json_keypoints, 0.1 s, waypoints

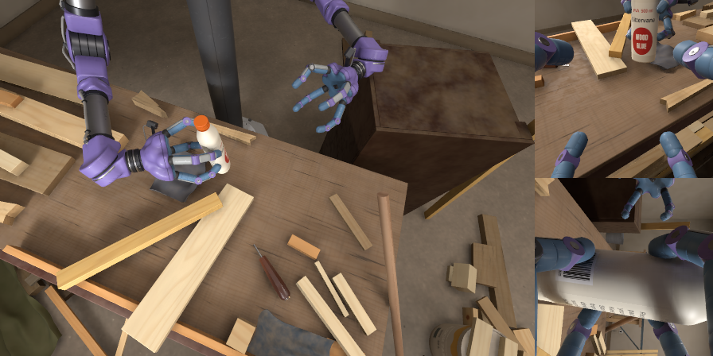R 524 -172 898, 9 98 -16, 73 4 68, 84, tips 0 -53 178, 50 -4 177, -5 51 177, -54 3 178. L 497 149 902, 26 -95 -15, -69 -29 66, 136, tips 0 77 179, 78 0 178, 0 -78 179, -78 0 179. Camera 922 -193 1500, -38 19 -90, 40 92 3
{"right": {"points": [513.4, -290.5, 917.2, 486.1, -174.6, 862.8, 562.4, -170.3, 933.9], "thumb": [0.0, -52.9, 177.9], "index": [50.4, -4.0, 177.0], "middle": [-4.9, 51.1, 177.2], "ring": [-54.5, 2.6, 177.8]}, "left": {"points": [465.4, 263.5, 920.0, 443.3, 126.2, 953.6, 550.8, 172.1, 850.5], "thumb": [0.0, 77.3, 178.6], "index": [77.9, 0.0, 178.4], "middle": [0.3, -78.1, 178.9], "ring": [-77.8, 0.2, 178.6]}}

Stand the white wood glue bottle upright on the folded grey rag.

{"right": {"points": [504.7, -321.3, 917.9, 489.4, -203.7, 869.4, 555.0, -204.1, 929.9], "thumb": [0.0, -32.5, 171.6], "index": [27.5, 11.9, 169.0], "middle": [8.8, 27.1, 169.2], "ring": [-25.4, -16.1, 166.8]}, "left": {"points": [465.4, 262.8, 919.2, 443.2, 125.6, 953.1, 550.8, 171.1, 850.1], "thumb": [0.0, 77.5, 178.3], "index": [77.5, 0.1, 178.4], "middle": [0.5, -78.5, 178.7], "ring": [-78.6, 0.4, 178.4]}}
